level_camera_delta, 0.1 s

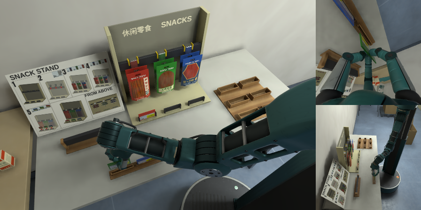R -169 674 271, -32 94 -12, -58 -30 -76, 0, tips 0 -5 151, 9 5 151, -6 3 149. Base. Camera 765, -3 79 62, 100 3 0

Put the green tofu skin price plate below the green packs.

R518499530500500500533t500526481i468481471m528483475 B500500500
